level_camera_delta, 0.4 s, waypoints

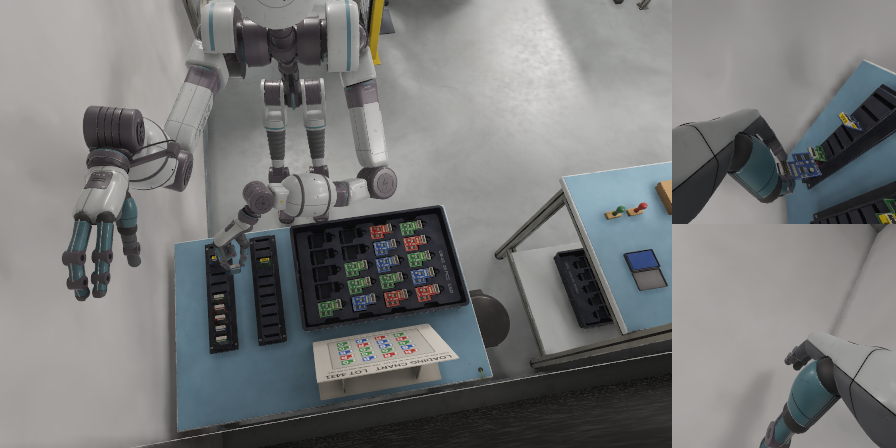R -343 679 209, 4 59 -81, 2 -81 -59, 119, tips 21 -14 152, 30 130 154, 6 130 154. L -310 1369 450, 10 79 -61, 94 12 32, 13, tips 21 -35 153, 23 -81 155, 9 -56 79. Base. Camera 1582, 2 92 40, 100 -2 0

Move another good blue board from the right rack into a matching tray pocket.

R499500500t500500500i500500500m500500500 L612507548525466534487t503481495i503518495m500500500 B500500500
